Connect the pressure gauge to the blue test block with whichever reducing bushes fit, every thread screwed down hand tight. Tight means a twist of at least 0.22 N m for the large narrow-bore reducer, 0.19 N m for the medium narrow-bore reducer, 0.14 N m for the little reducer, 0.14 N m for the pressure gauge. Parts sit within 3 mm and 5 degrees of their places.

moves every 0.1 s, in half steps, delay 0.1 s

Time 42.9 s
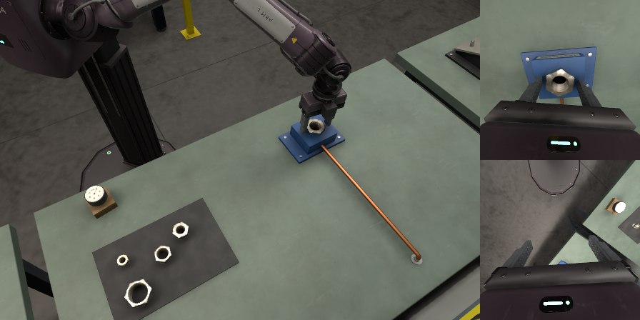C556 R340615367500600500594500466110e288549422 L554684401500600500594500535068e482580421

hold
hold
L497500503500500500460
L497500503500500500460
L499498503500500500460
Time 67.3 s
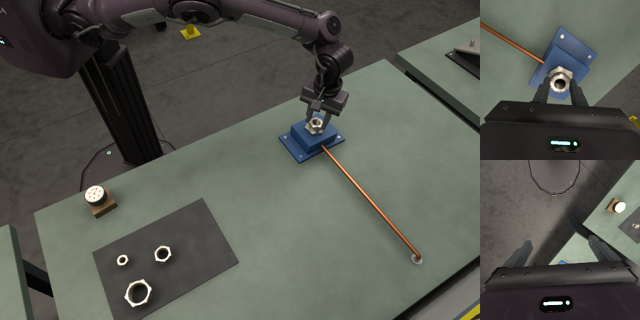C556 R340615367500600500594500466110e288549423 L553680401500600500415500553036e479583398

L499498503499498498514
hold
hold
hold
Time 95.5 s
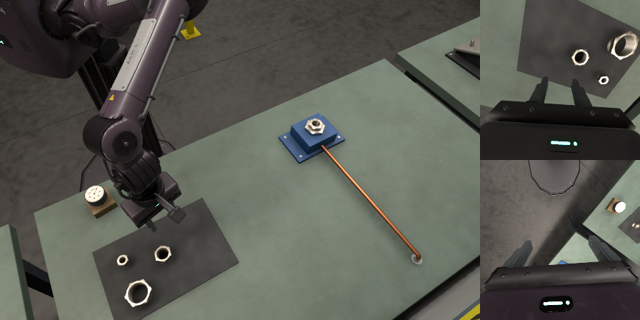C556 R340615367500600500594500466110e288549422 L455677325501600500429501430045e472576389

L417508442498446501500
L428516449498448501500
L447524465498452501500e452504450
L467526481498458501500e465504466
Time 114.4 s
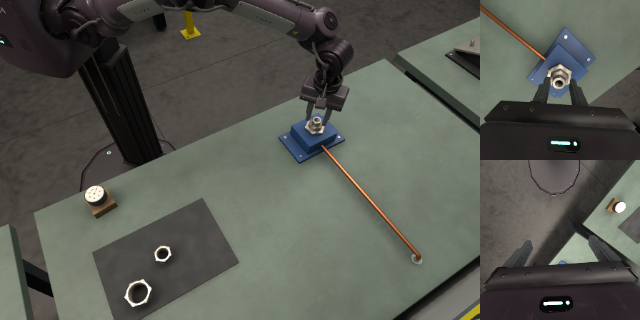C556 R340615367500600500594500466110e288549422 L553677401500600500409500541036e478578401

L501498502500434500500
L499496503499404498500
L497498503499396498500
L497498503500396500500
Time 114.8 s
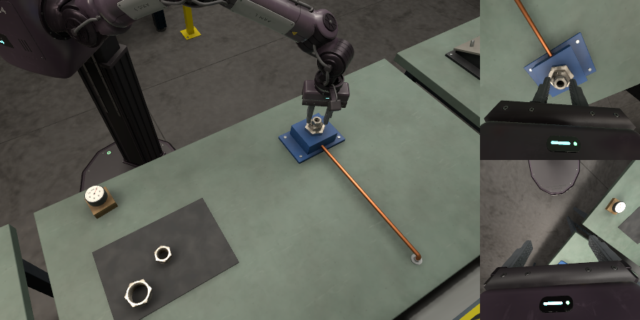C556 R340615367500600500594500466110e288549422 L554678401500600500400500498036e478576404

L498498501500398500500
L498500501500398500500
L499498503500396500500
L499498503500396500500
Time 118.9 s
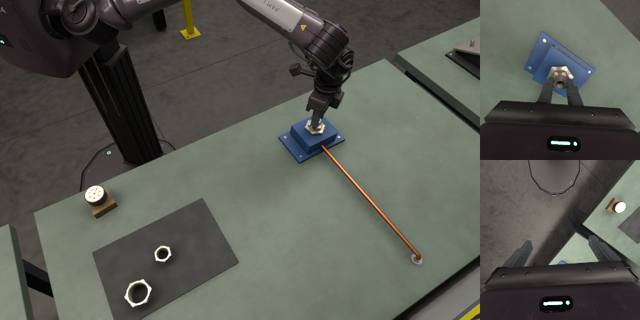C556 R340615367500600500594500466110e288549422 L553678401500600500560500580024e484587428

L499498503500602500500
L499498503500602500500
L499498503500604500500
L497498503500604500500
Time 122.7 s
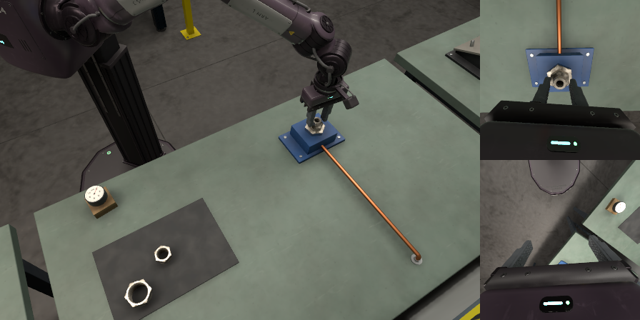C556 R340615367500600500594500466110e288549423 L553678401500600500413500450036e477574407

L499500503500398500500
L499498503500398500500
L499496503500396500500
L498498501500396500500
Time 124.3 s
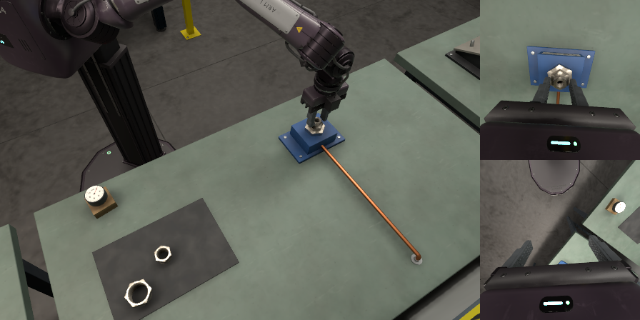C556 R340615367500600500594500466110e288549422 L553678401500600500588500548036e483583426

L497498503500398500500
L499498503500396500500
L499498503500396500500
L498498501500420500500
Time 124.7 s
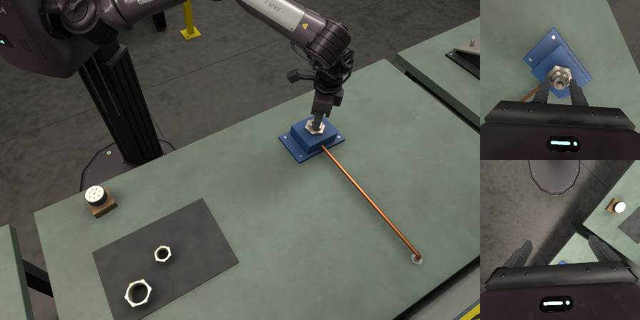C556 R340615367500600500594500466110e288549422 L553678401500600500526500597036e485589429

L498498501500464500500
hold
L497498503
hold
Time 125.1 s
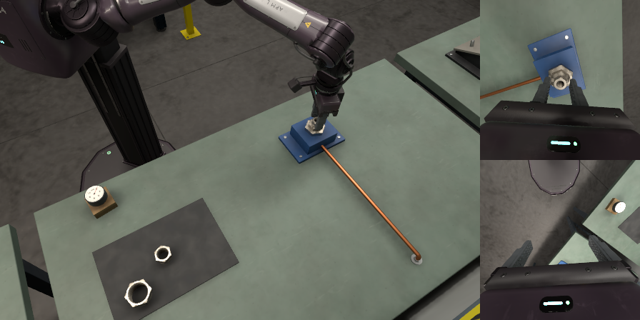C556 R340615367500600500594500466110e288549422 L553678400500600500490500600036e486592430

hold
L499498503500500500464
hold
hold
hold
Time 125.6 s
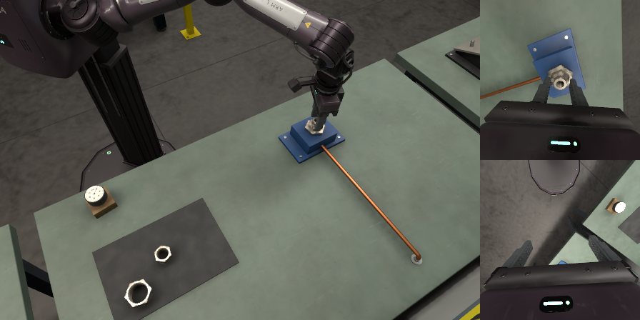C556 R340615367500600500594500466110e288549422 L553678400500600500490500600036e486592429

hold
hold
L499498503500524500500
L499498503500566500500e496482489
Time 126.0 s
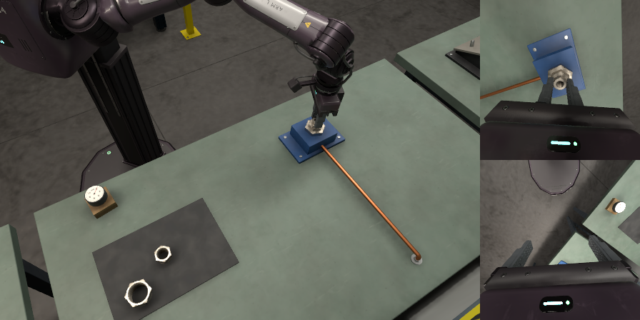C556 R340615367500600500594500466110e288549422 L553678401500600500490500600024e486592429

L499498503498594501500
L499498503500604500500
L499498503500604500500
L499498503500604500500
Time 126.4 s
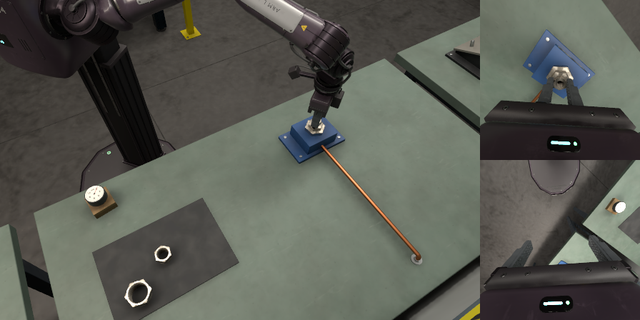C556 R340615367500600500594500466110e288549422 L553678401500600500552500586024e484587428

L499498503500604500500
L499498503500604500500
L499498503500604500500
L499498503500604500500
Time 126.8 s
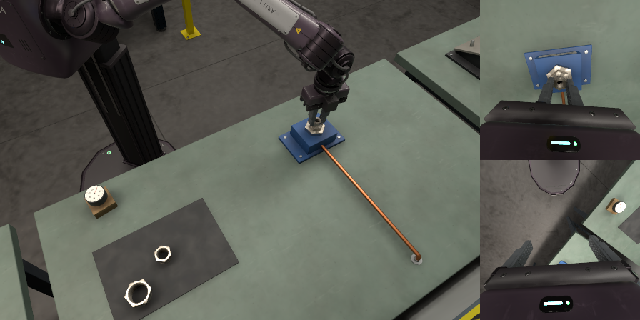C556 R340615367500600500594500466110e288549422 L553678401500600500598500522024e482581425

L499498503500602500500
L499498503500602500500
L499498503500604500500
L497498503500604500500e492486469
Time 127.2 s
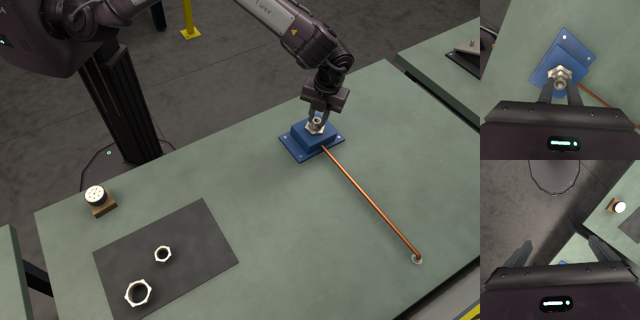C556 R340615367500600500594500466110e288549422 L554678401500600500583500445024e480577421

L497498503500604500500
L497498503500602500500
L497498503500602500500
L497498503500604500500
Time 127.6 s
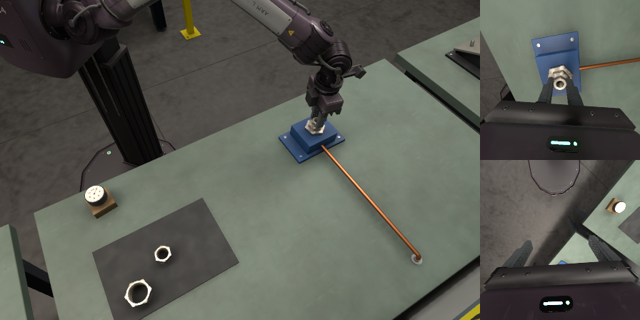C556 R340615367500600500594500466110e288549422 L554678401500600499518499402024e478574415

L497498503502604499500
L497498503502602499500
L497498503500602500500
L498498505500604500500
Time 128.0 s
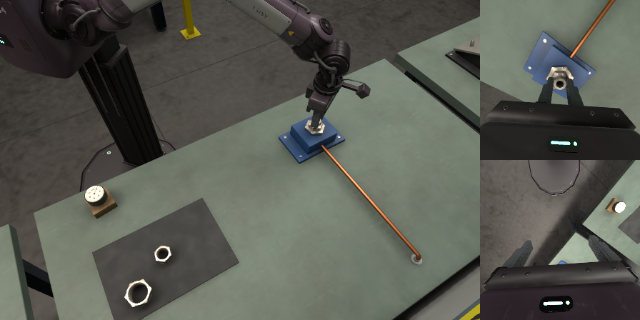C556 R340615367500600500594500466110e288549422 L554678400500600500441500419024e478573410

L498498505502604499500
L498498505502602499500
L500498504500602500500
L500498504500604500500
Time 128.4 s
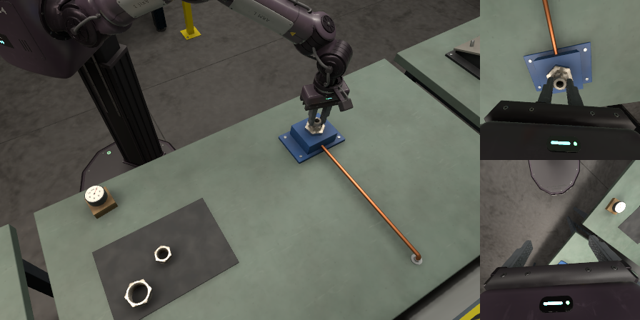C556 R340615367500600500594500466110e288549423 L553678400500600500403500476024e478575404

L500498504502580499500
L500498504502536499500
L500498504500508500500
hold
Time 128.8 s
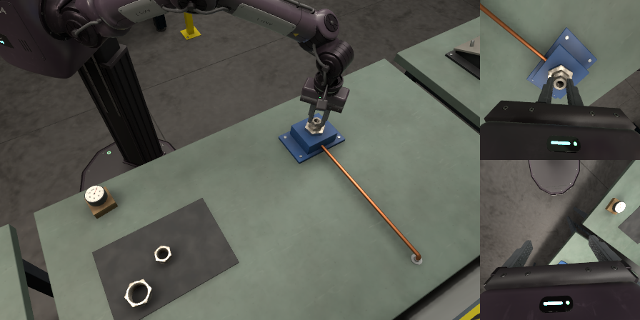C556 R340615367500600500594500466110e288549423 L553678400500600500409500542024e478578401

hold
L500498504500498500512
hold
hold
hold
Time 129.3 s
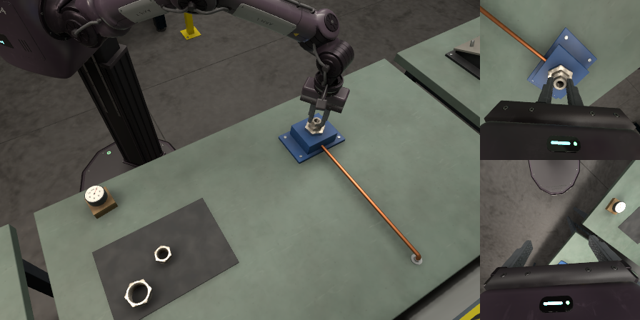C556 R340615367500600500594500466110e288549423 L553678401500600500409500542030e478579401

L498498501
hold
L500500500500476500500
L498500501500436500500
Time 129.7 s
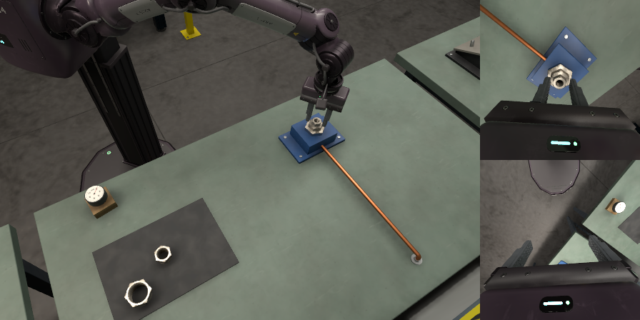C556 R340615367500600500594500466110e288549422 L553678401500600500408500539036e478579401

L499498503499410498500
L500496504499402498500
L497498503500402500500
L499498503500402500500
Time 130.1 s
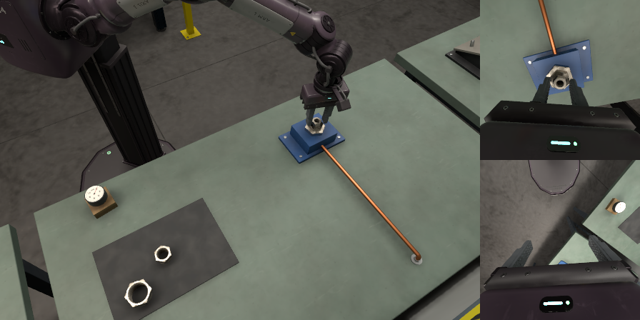C556 R340615367500600500594500466110e288549422 L553678401500600499402500482036e478576405

L498498501500402500500
L499498503500404500500
L499498503500404500500
L499498503500402500500
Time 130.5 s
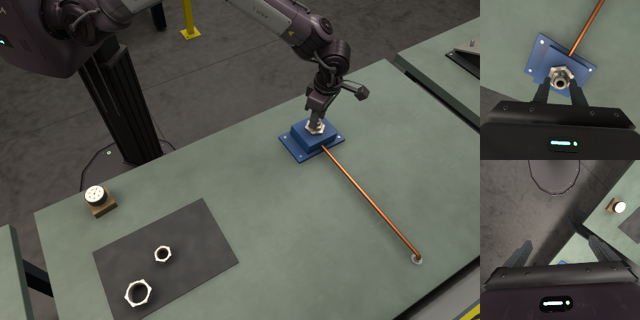C556 R340615367500600500594500466110e288549422 L553678401500600500449500414036e478574410

L499498503500402500500
L499498503502404499500
L498498501502404499500
L498498501500402500500
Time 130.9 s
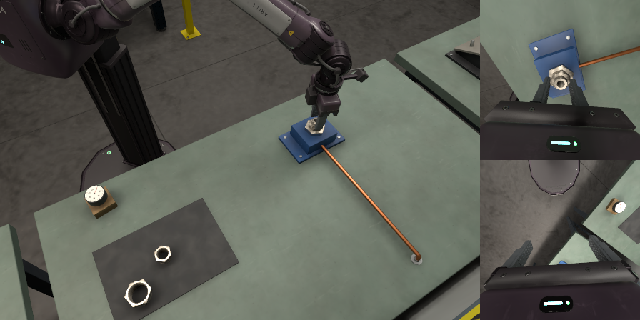C556 R340615367500600500594500466110e288549422 L553678401500600500523500403036e479574415

L499498503500402500500
L499498503500402500500
L499498503500404500500
L499498503500404500500
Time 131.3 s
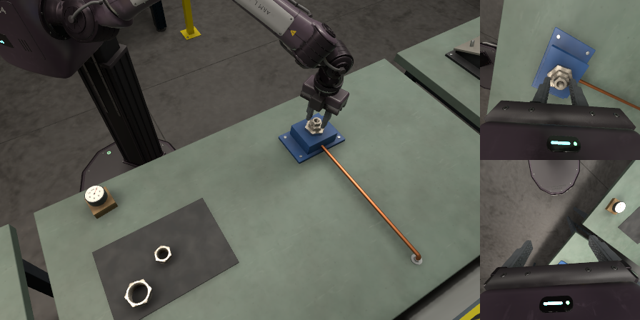C556 R340615367500600500594500466110e288549422 L553678401500600500584500446036e480576420

L499500503500402500500
L499500503500402500500
L498498501500404500500
L499498503500402500500
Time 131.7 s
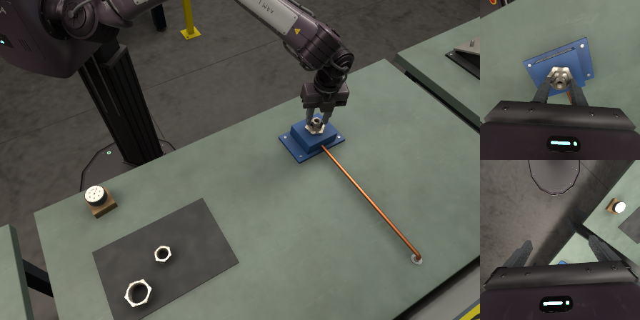C556 R340615367500600500594500466110e288549422 L553678401500600499600500509036e482581425

L497498503500426500500
L497498503500466500500
L499498503
hold
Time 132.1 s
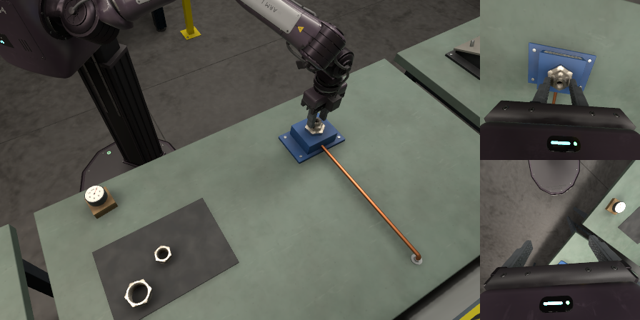C556 R340615367500600500594500466110e288549422 L553678401500600500581500559036e483584427

hold
L499498503500500500464
hold
hold
hold
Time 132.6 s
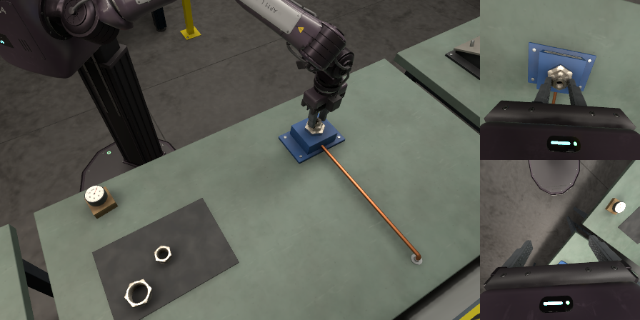C556 R340615367500600500594500466110e288549422 L554678401500600500581500558032e483584427

hold
hold
L499498503500524500500
L499498503500566500500e495482481
L499498503500594500500
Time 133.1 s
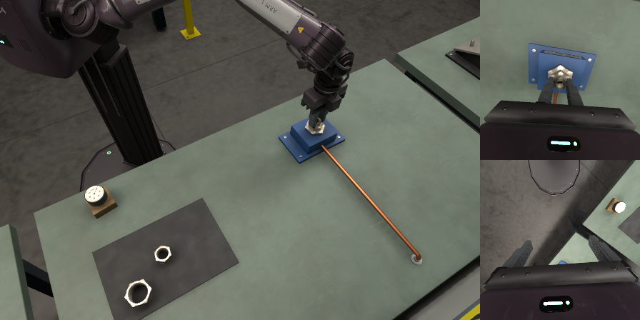C556 R340615367500600500594500466110e288549422 L553678401500600500585500552024e483584427

L499498503500602500500
L499498503500604500500
L499498503500604500500
L499498503500602500500
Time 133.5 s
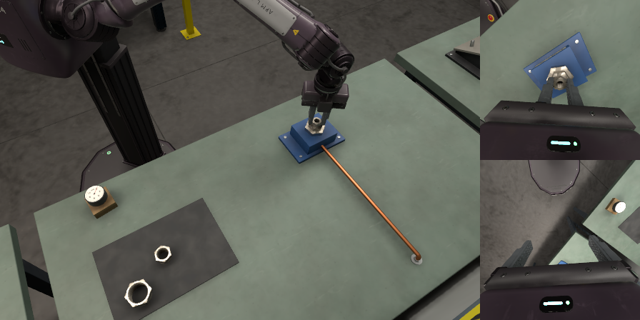C556 R340615367500600500594500466110e288549422 L553678401500600500598500479024e481578423

L499498503500602500500
L499498503500602500500
L499498503500602500500
L499498503500604500500
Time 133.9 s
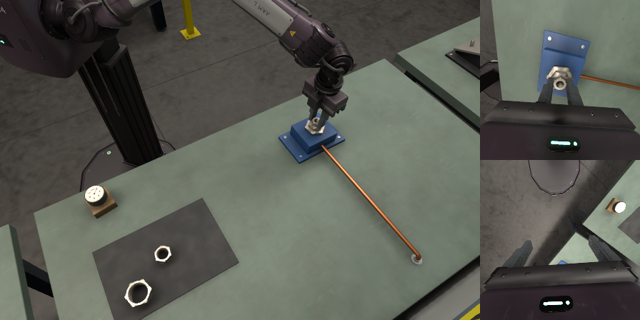C556 R340615367500600500594500466110e288549422 L554678401500600500561500421024e480575418

L499498503500602500500
L499498503500602500500
L499498503500602500500
L499498503500602500500
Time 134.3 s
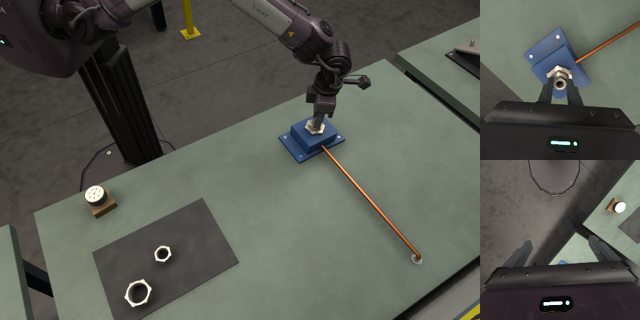C556 R340615367500600500594500466110e288549422 L554679400500600500476500403024e478574413

L499498503500602500500
L499498503500602500500
L499498503500602500500
L499498503500602500500
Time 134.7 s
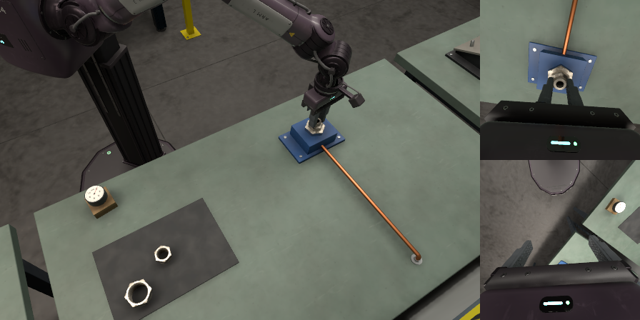C556 R340615367500600500594500466110e288549422 L553679400500600500414500449024e478575407

L499498503500604500500
L499498503500604500500
L499498503500602500500
L499498503500602500500
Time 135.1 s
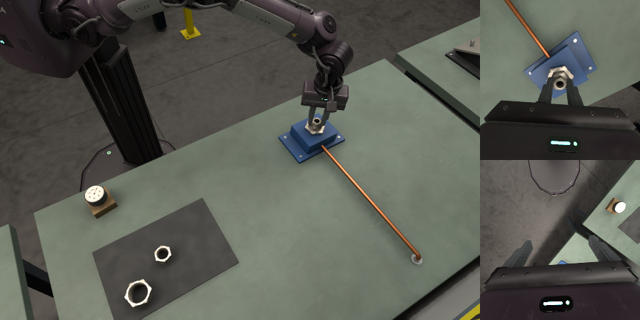C556 R340615367500600500594500466110e288549422 L553679400500600500404500527024e478578402

L499498503500602500500
L499498503500602500500
L499498503500602500500
L499498503500592500500
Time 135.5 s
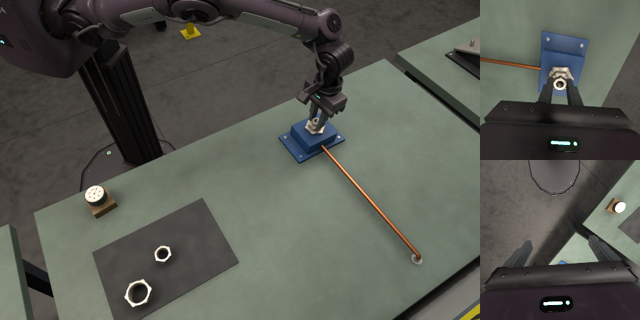C556 R340615367500600500594500466110e288549422 L553679400500600500452500588024e479583398

L499498503500576500500
L499498503500560500500
L499498503500544500500
L499498503500528500500
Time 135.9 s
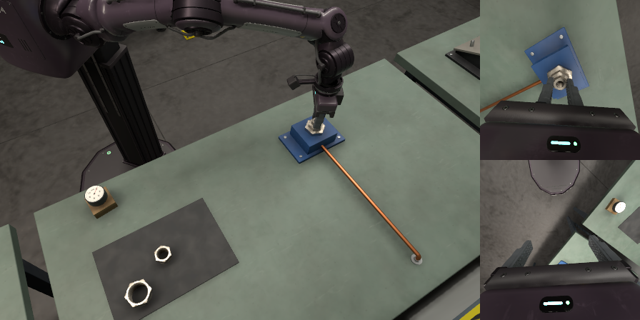C556 R340615367500600500594500466110e288549422 L553679400500600500510500600024e480587395

hold
hold
L499498503500506500512
hold
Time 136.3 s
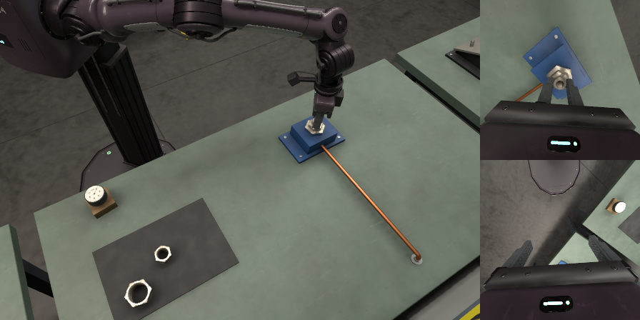C556 R340615367500600500594500466110e288549422 L553679400500600500519500598025e480588395

hold
hold
hold
hold
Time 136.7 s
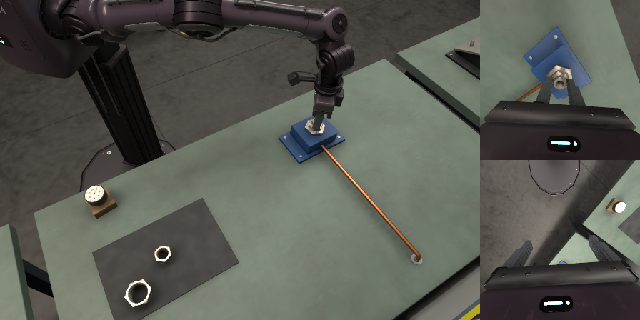C556 R340615367500600500594500466110e288549422 L554679400500600500521500598036e480588395

hold
hold
hold
Le499488509
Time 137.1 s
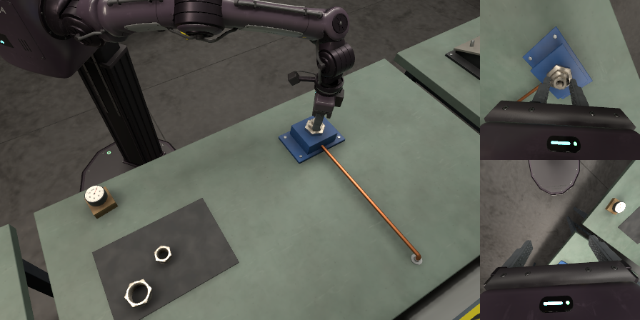C556 R340615367500600500594500466110e288549422 L554679400500600500522500598037e480588395

Le495474515
Le494472517
Le497476519
Le497478519
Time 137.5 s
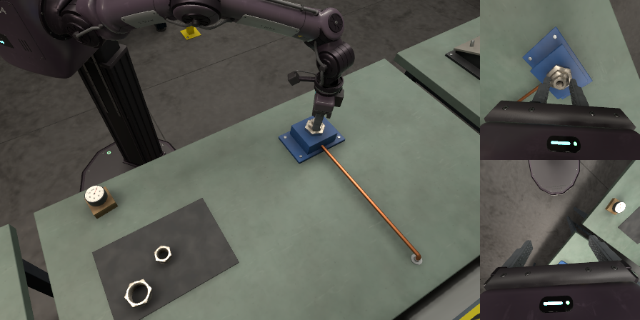C556 R340615367500600500594500466110e288549422 L554679401500600500522500598037e479583398

L499496503500498500533e494478517
L496480501499488498500e493480509
L493462498499476498500
L479458485500464500500
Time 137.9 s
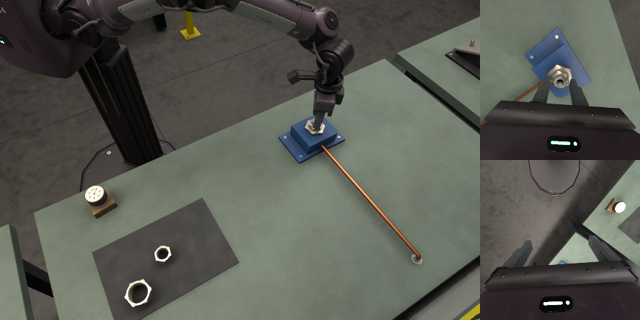C556 R340615367500600500594500466110e288549422 L553676400500600500515500599037e478578401

L461462466500456500500
L441476448500452500500
L428488436500452500500
L422496434500452500500
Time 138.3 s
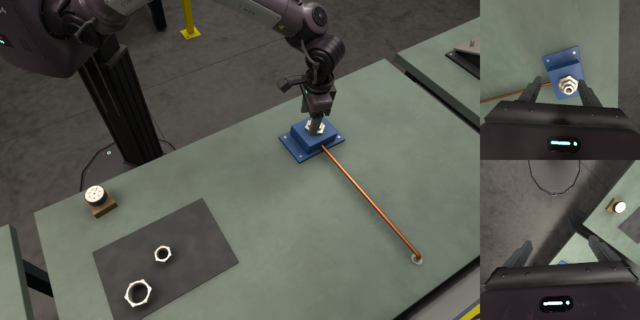C556 R340615367500600500594500466110e288549422 L543670391500600500481500598070e470568397

L421500436500452500500
L420502439498452501500
L417500442498452501500e461466498
L412500446501452502500e464466508
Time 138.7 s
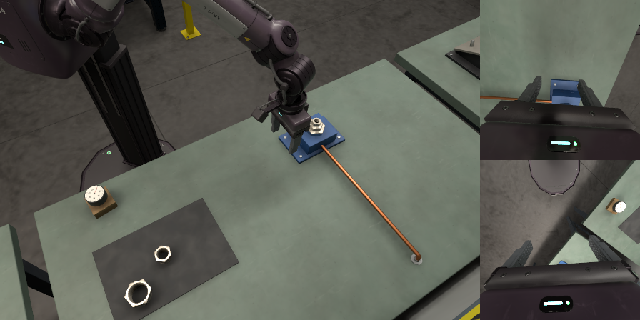C556 R340615367500600500594500466110e288549422 L526670376501600500446501584070e459559392

L412502451500454500500e472470515
L422502460498460501500e496476549
L434500468498464501500e520486572
L435500472500466500500e524496561
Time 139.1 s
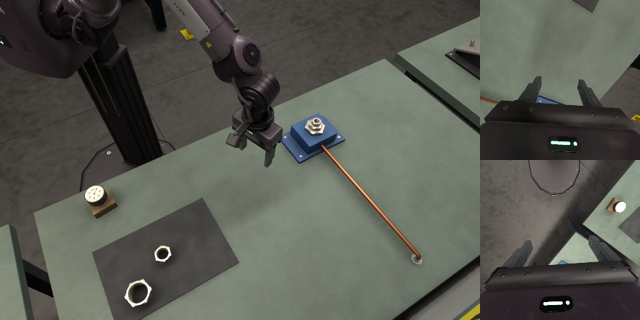C556 R340615367500600500594500466110e288549422 L507671365500600499421500562070e453551398

L424500472500462500500e520502546
L408502469500456500500e526510544
L400500471502452499500e539522545
L399500473501452502500e551536538
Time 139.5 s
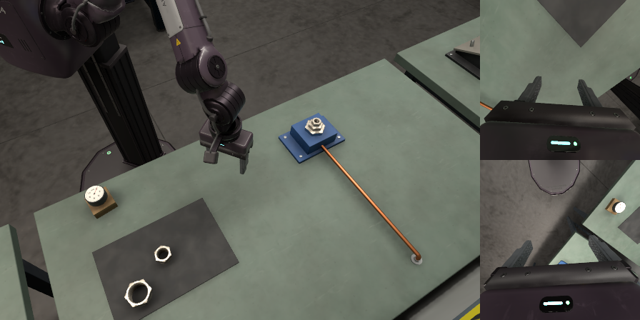C556 R340614367500600500594500466110e288549422 L492671359500600499408501538070e458551411

L401502477500452500500e556548527
L400502481500452500500e556558512
L398502486500452500500e543548494
L397502489500452500500
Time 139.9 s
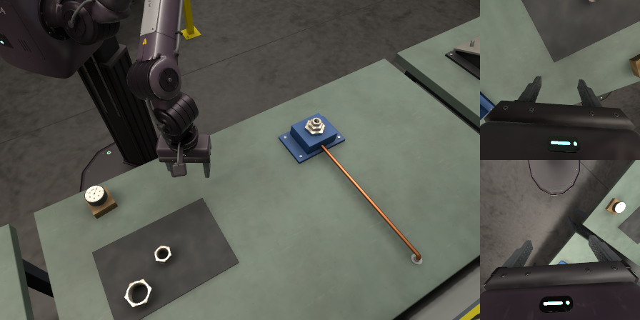C556 R340615367500600500594500466110e288549422 L470672353500600500400500502070e469561418

L395502490500452500500
L396502492501450502500
L398502493501450502500
L398502493500452500500e507536431
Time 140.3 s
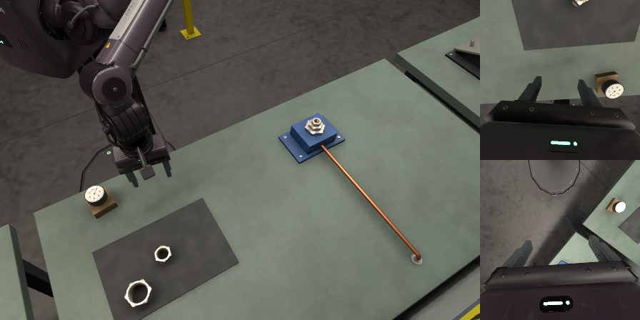C556 R340615367500600500594500466110e288549422 L444672350500600500408500460070e475568411

L398502491500452500500e493526421
L398502491500450500500e482518417
L405502492500450500500e469506422
L415506492498452501500e460496432
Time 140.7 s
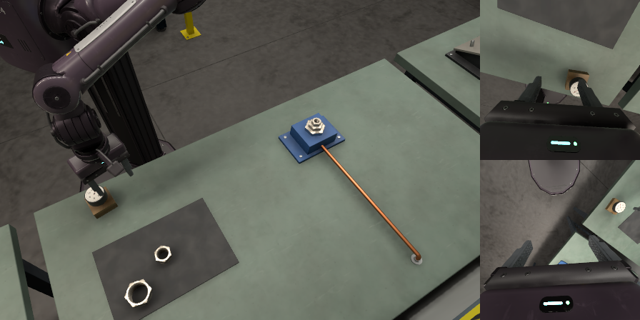C556 R340615367500600500594500466110e288549422 L421673347501600500429501429070e473574395

L436508495499456503500e466500447
L456510498499462503500e476504462
L474510499499470503500
L487508501500480500500
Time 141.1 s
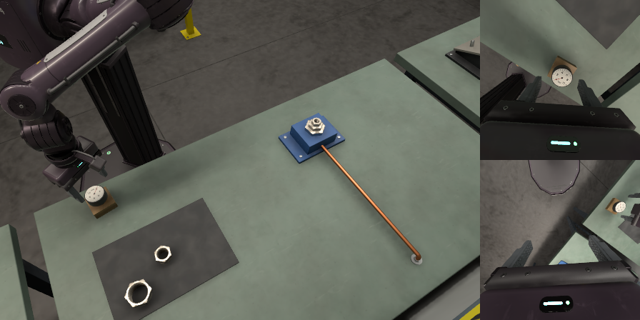C556 R340615367500600500594500466110e288549422 L409676346500600500455500411070e466574383

L494504500500490500500
L496500501
hold
hold
L501518502
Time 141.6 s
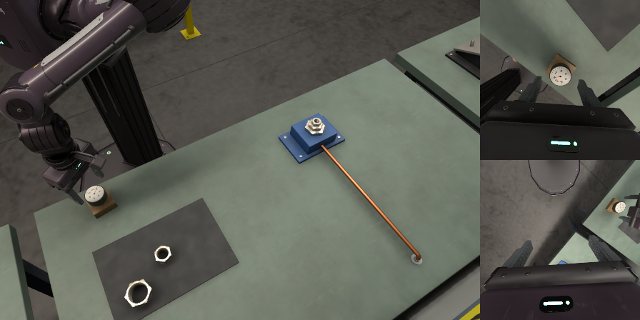C556 R340615367500600500594500466110e288549423 L408677346500600500462500408070e465574381

L499536503
L499542503
L499536503
L499526503
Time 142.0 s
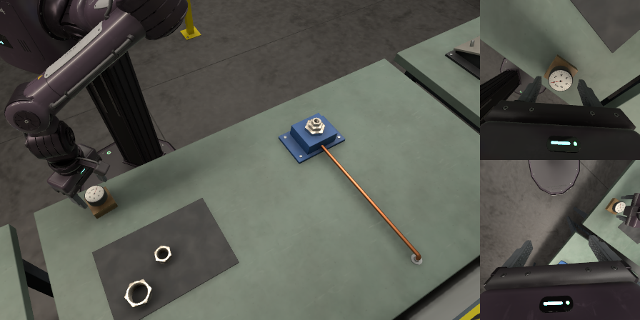C556 R340615367500600500594500466110e289549422 L408682346500600500461500408070e463576377

L499516503
L500508504
hold
hold
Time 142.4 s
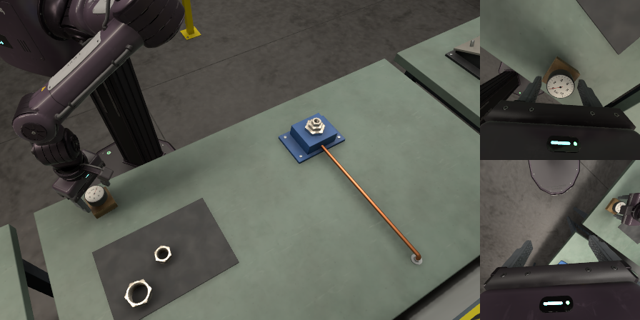C556 R340615367500600500594500466110e288549423 L408688346500600500461500408070e462577375

L499498503500500500460
L499498503500500500460
L501498502498500501460
hold
L499498503500500500460
L499498503500500500460
